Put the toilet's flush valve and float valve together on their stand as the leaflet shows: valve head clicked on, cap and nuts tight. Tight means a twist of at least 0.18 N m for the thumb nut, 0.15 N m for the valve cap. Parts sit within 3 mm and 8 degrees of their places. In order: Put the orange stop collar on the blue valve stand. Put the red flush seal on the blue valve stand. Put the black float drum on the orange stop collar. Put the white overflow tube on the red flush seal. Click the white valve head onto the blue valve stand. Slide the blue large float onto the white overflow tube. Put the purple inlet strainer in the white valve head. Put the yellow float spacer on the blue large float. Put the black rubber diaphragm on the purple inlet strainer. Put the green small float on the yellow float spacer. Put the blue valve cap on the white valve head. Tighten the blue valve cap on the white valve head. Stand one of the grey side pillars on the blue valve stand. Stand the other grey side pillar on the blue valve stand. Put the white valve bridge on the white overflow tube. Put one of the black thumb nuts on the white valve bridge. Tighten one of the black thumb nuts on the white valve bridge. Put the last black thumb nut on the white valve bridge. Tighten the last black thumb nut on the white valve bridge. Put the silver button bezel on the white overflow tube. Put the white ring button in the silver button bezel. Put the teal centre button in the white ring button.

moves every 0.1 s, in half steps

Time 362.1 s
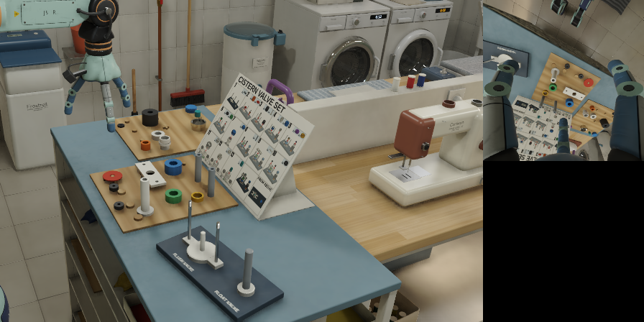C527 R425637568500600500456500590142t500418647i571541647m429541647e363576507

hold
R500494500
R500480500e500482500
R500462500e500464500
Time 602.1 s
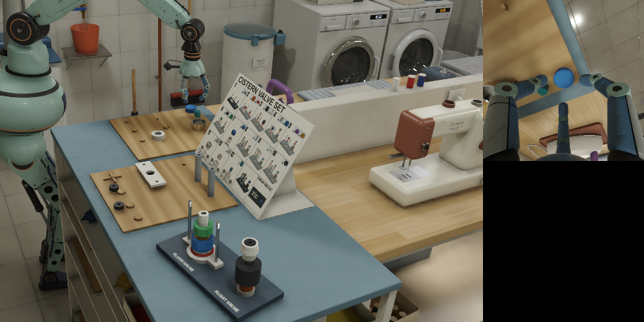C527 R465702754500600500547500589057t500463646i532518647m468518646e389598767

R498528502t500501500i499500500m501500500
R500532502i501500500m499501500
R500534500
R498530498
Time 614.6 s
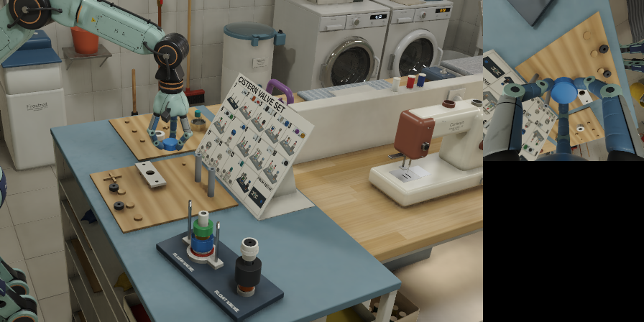C527 R464667590500600500415500553037t500475645i523514646m476514646e380586606

B503459500
B503460500
B503460501
B504461501
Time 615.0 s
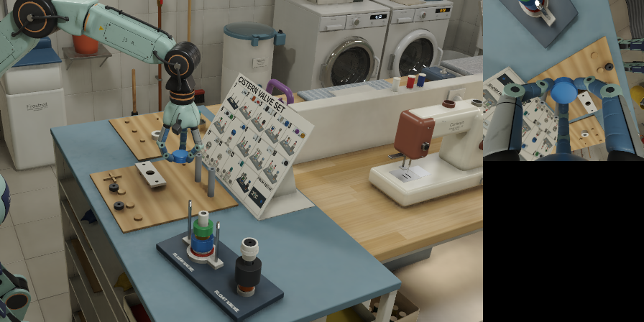C527 R471667576500600500415500553037t500475645i523514646m476514646e388586590

B504461500
B503462500
B503463500
B503463500
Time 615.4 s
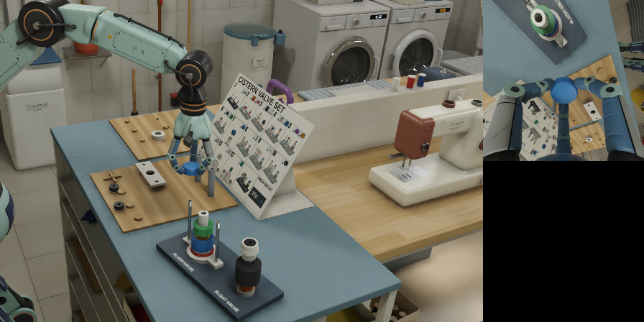C527 R480667560500600500415500553037t500475645i523514646m476514646e396586576

B503464500
B503464500
B503465500
B502466500
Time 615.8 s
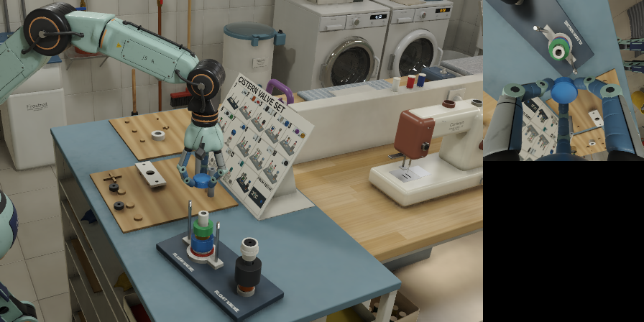C527 R488667546500600500415500553037t500475645i523514646m476514646e403586562

B502467501
B503468501
B503469500
B502470500
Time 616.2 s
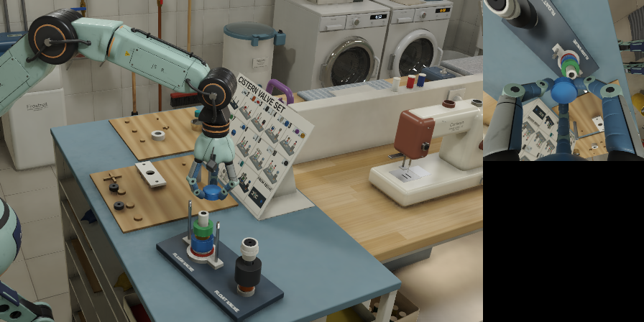C527 R494667534500600500415500553037t500475645i523514646m476514646e410586549

B502472500
B502472500
B502474500
B502476500
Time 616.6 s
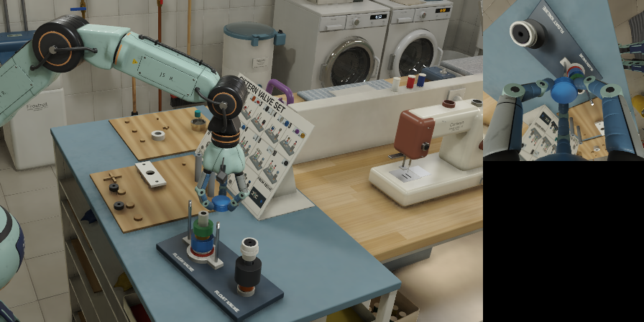C527 R500667523500600500415500553037t500475645i523514646m476514646e415586538

B502477500
B502478500
B502479500
B502480500
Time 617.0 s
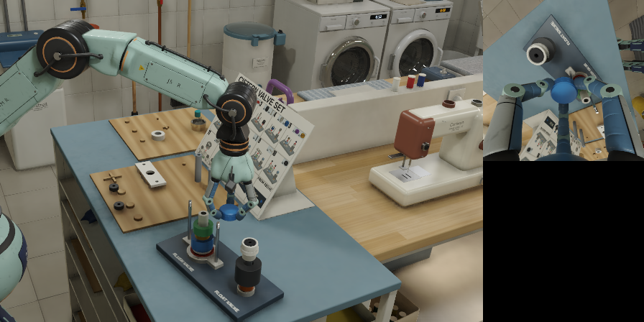C527 R504667515500600500415500553037t500475645i523514646m476514646e420586530

B501482500
B501484500
B501486500
B501487501
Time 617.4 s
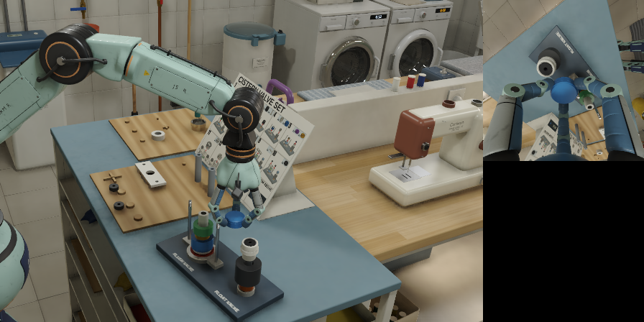C527 R507667509500600500415500553037t500475645i523514646m476514646e423586523

B501488501
B501490500
B501492499
B501493500
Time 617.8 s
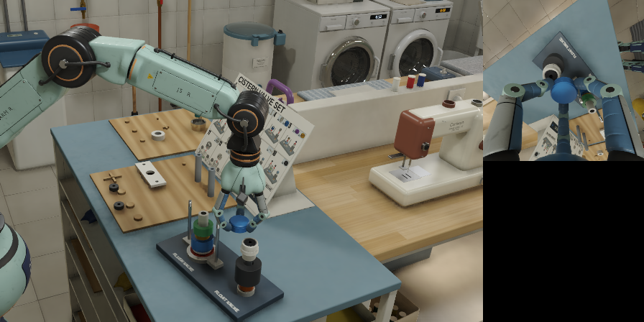C527 R510667505500600500415500553037t500475645i523514646m476514646e426586519

B500495500
B500497500
B500498500
hold
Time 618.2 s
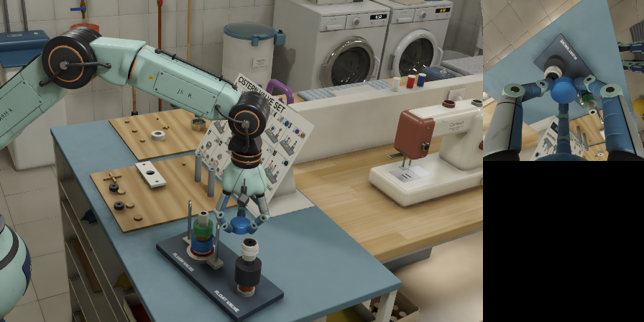C527 R510667504500600500415500552037t500475645i523514646m476514646e426586518

hold
hold
R502502500
R504502501
R510504500500498500500
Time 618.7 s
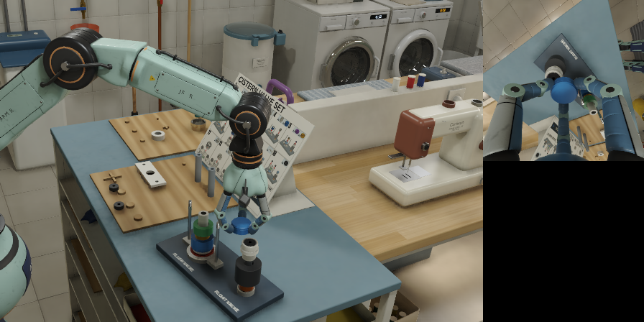C527 R510667504500600500415500552037t500475645i523514646m476514646e427587518

R513506498500496500500
R516510499500496500500
R519512498500496500500
R517514497500496500500
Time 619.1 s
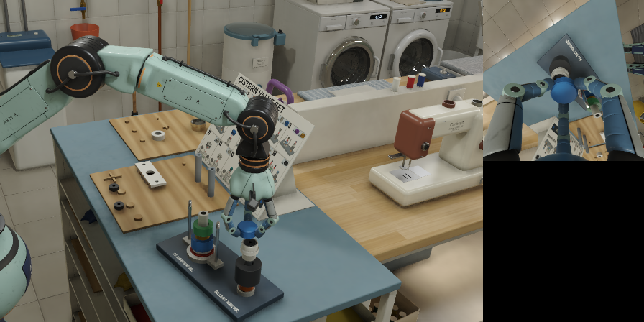C527 R514669504500600500413500550037t500475645i523514646m476514646e430590517

R513516498500496498500
R508514500
R504512501
R502510500
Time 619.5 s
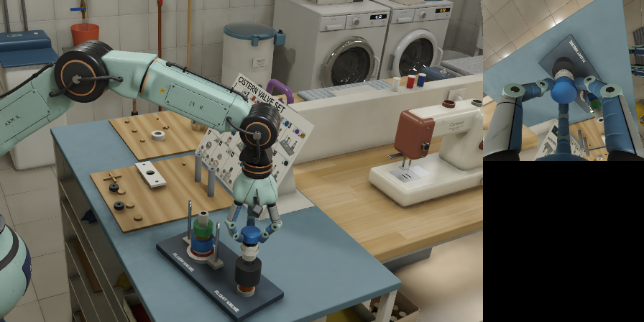C527 R516673503501600500412501548037t500475645i523514646m476514646e432592517

R502508500
R500504500
hold
Ri480489491
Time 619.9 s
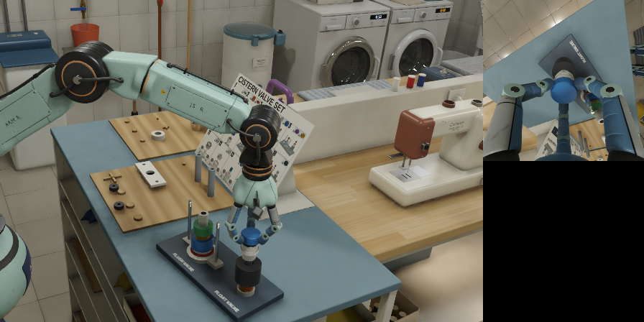C527 R516673503501600500412501548037t500475645i523513646m476514646e432593517

hold
hold
R500502500
R500504500
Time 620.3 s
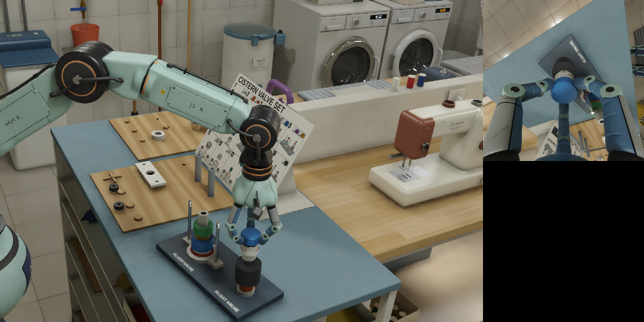C527 R516674503501600500412501548037t500475645i524513646m477514646e432593517

R500504500
R500504500
R500504500
R500504500
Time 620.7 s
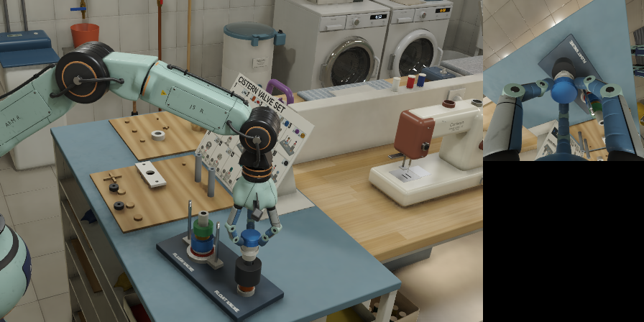C527 R516675503501600500412501548037t500475645i524513646m477514646e432593517

hold
R500502500
R500504500
R498504500
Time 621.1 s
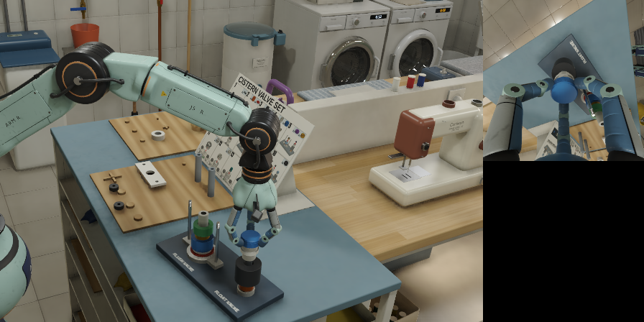C527 R516675503501600500412501548037t500475645i524513646m477514646e432593517

R498504500
hold
R500502500
R500502500
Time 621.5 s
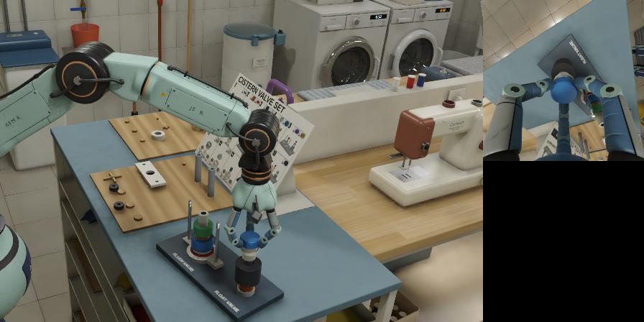C527 R516676503501600500412501548037t500475645i524513646m477514646e432593517

R500504500i478490490m521488489
R500504500
R500504500
R500504500
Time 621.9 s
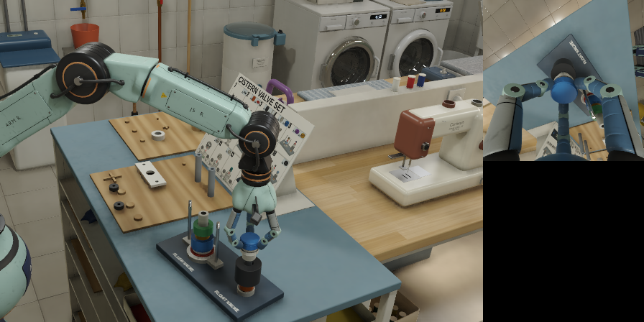C527 R516677503501600500412501548037t500474646i523513646m476514646e432593517

R502504500
R500504500
R500506500
R500500500
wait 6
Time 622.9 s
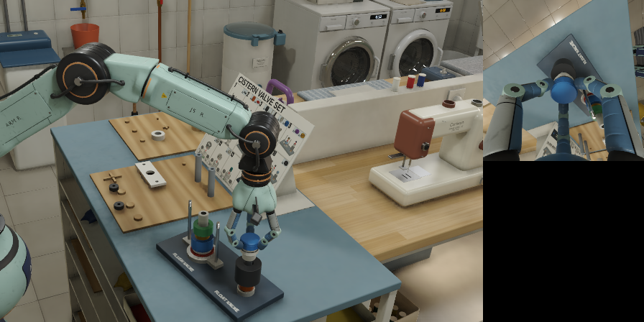C527 R516677503501600500412501548037t500475646i523513646m477514646e432593517

R500502500500502500500
R500502500500506500500
R500504500500510500500
R500504500500516500500
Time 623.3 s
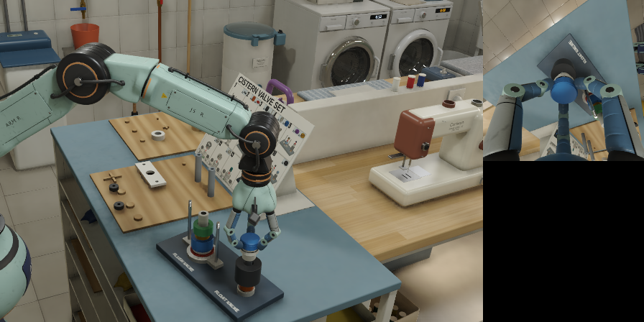C527 R516677503501600500415501553037t500475646i523513646m477514646e433593517

R500504500500520500500
R500504500500524500500
R500504500500530500500
R500504500500536500500
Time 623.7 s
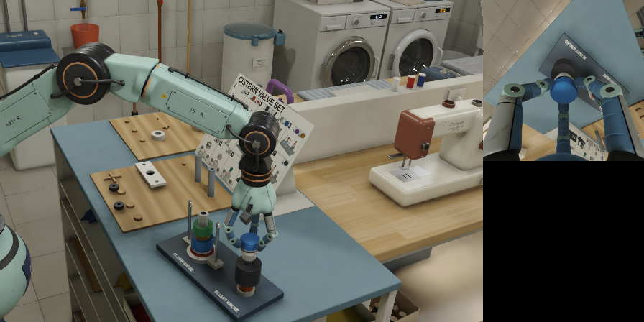C527 R516677503501600500428501569037t500475646i523513646m477514646e433593517

R500504500500538500500
R500504500500536500500
R500504500500536500500
R500504500500538500500i479489490m521489490
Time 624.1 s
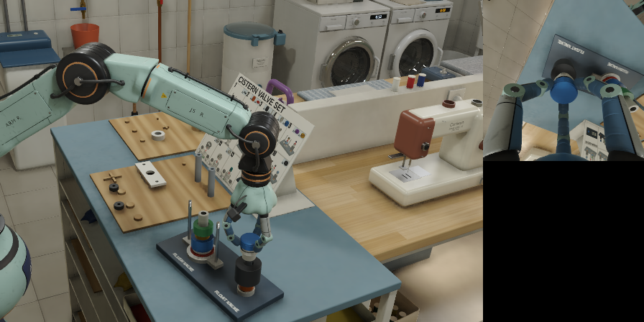C527 R516677503501600500449501586037t500475646i523513646m477514646e432593517

R500504500500538500500
R500504500500536500500
R500504498500538500500
R500504498500538500500
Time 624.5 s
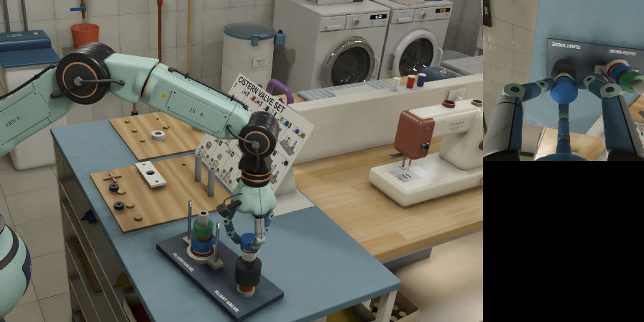C527 R516677503501600500475501597037t500475645i523513646m477514646e432593517

R500504498500538500500
R500504500500538500500
R500504498500538500500
R500504498500538500500
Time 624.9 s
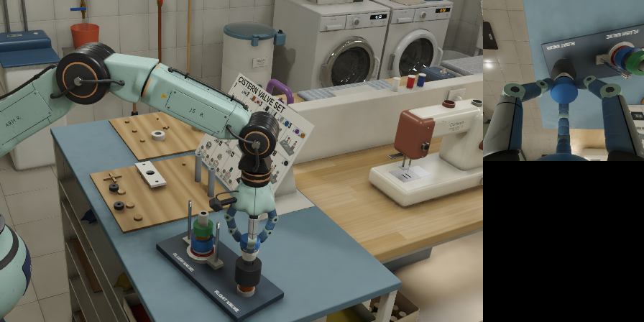C527 R516677503500600500503500600037t500475645i523513646m477514646e432593517

R500504498500538500500
R500504498500538500500
R500504498500536500500
R500504498500538500500
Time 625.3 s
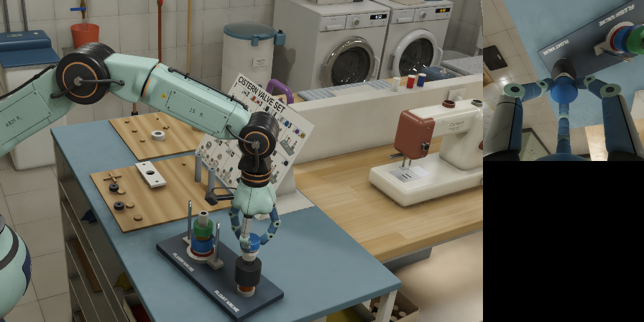C527 R515677503500600500530500595037t500475645i523513646m477514646e432593517

R500504498500538500500
R500504498500536500500
R500504498500538500500
R500504498500538500500
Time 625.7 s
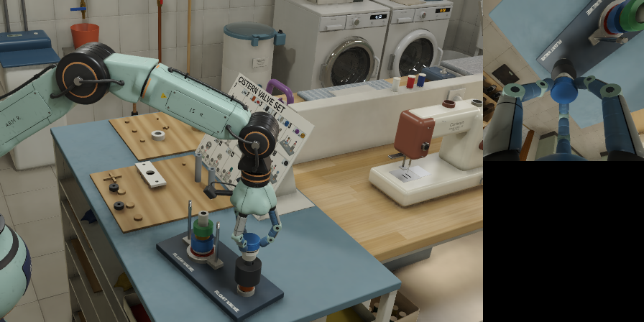C527 R515677504500600500555500583037t500475645i523513646m477514646e432593517

R500504498500538500500
R498504498500538500500
R498504498500538500500
R500504498500538500500m520487490
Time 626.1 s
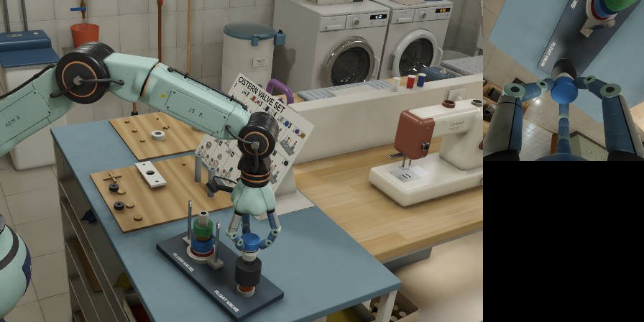C527 R515677504500600500576500565037t500475645i524513646m477514646e432593517

R500504498500538500500
R498506498500536500500
R498504498500536502500
R498504498500538502500
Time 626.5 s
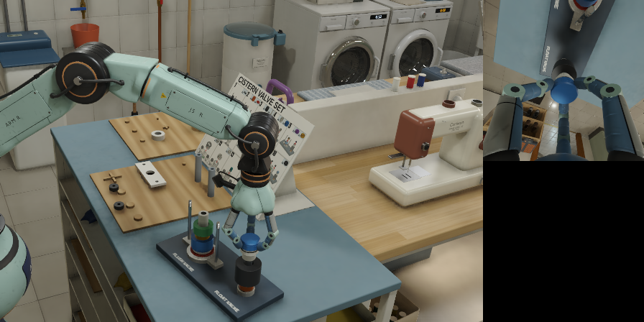C527 R515677504500600500591500542037t500475645i523513646m477514646e432593517

R498506498500538500500
R498506498500538500500
R498504498500538500500
R498504498500538502500
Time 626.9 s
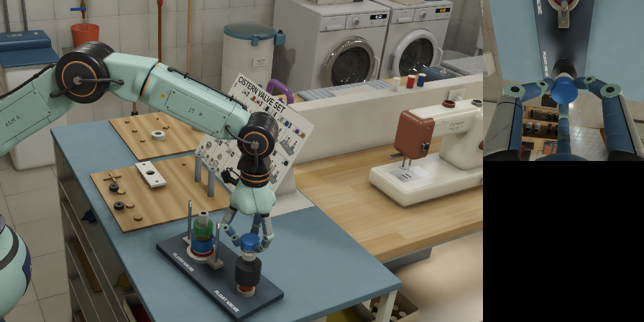C527 R515677504500600500599500514037t500475645i523513646m477514646e432593517

R498504498500536502500
R498506498500536500500
R498506498500538500500
R498504498500538500500
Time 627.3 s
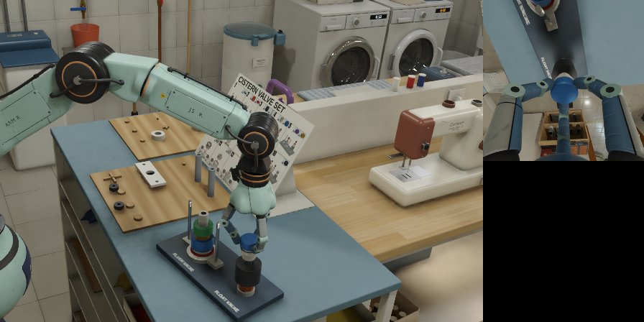C527 R515677504500600500599500487037t500475645i524513646m477514646e432593517

R498504498500538502500
R498504498500538502500
R498506498500538500500
R498506498500536500500
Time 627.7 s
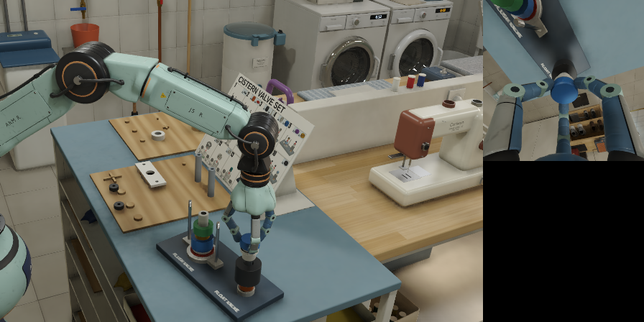C527 R516677504500600500592500460037t500475645i524513646m477514646e432593517

R498504498500538502500
R498504498500538502500i478490490
R498506498500538500500
R496506497500538500500
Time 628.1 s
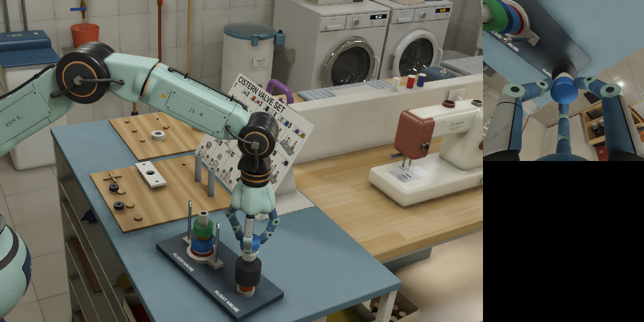C527 R516677504500600500579500439037t500475645i524513646m477514646e432593517

R496504497500538500500
R498504498500536502500
R498504498500536502500
R498506498500538500500
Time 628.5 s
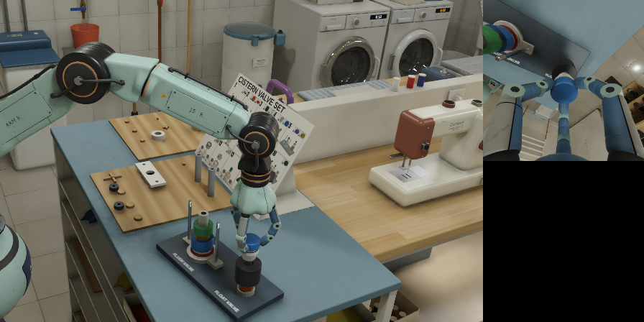C527 R516677504500600500557500418037t500475645i524513646m477514646e432593517

R496506499500538500500
R496504499500538502500
R498504498500538502500
R498506498500538500500
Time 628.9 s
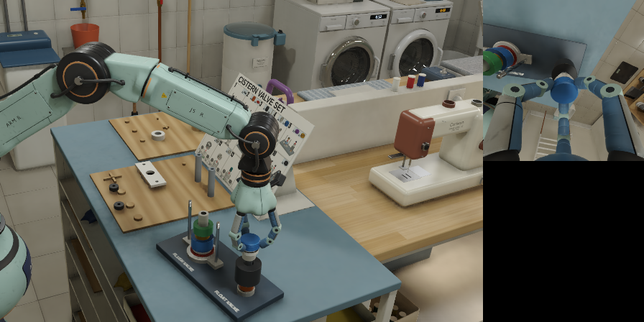C527 R516677504500600500532500405037t500475645i524513646m477514646e432593517

R496506499500536500500
R496504499500532500500
R498504500500526502500
R498506500500522502500
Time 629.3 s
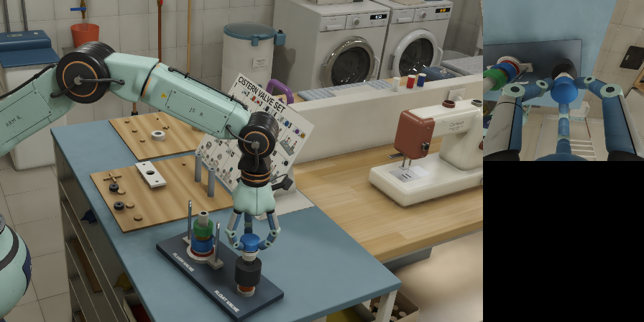C527 R516677504500600500510500401037t500475645i524513646m477514646e432593517

R496506499500514500500
hold
hold
R498506500502502502500
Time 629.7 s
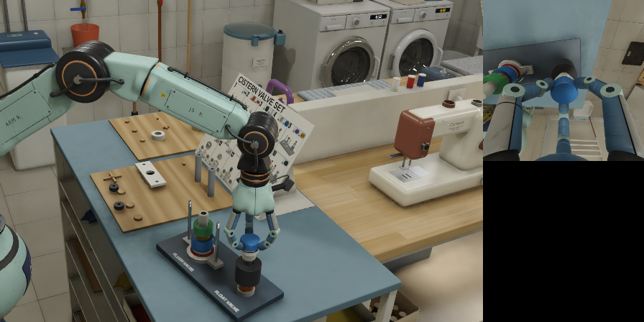C527 R516677504501600500506500400037t500475645i524513646m477514646e432593517

R498504500502506502500
R498504500500508502500
R498504500500510500500
R498504500500514500500
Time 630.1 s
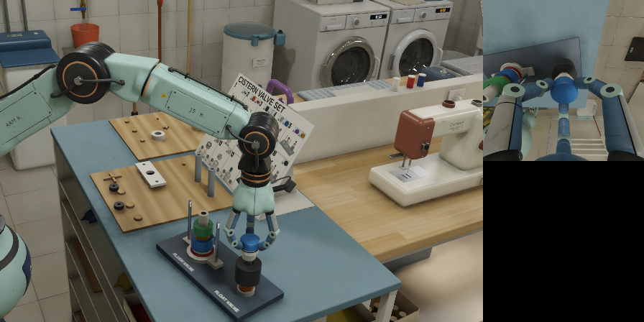C527 R516677504500600500501500400037t500475645i524513646m477514646e432593517

R498504500500516500500
R498504500500518502500
R498504500500520502500
R498504500500518500500i477490489
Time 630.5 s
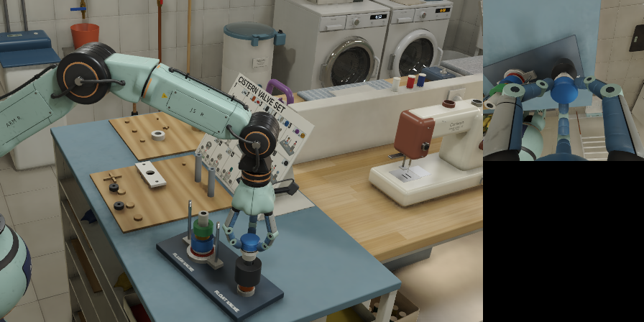C527 R516677504500600500486500401037t500475645i524513646m477514646e432593517

R498504500500518500500
R498504500500520500500
R498504500500520500500
R498504500502518500500
